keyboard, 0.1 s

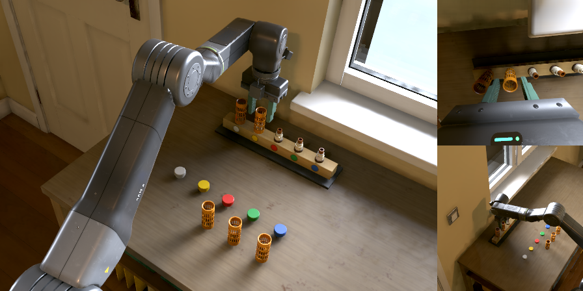R 137 836 976, 0 100 0, 81 0 -58, 46. Base. Camera 940, 2 70 71, 100 -3 0

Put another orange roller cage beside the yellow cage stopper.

> x5
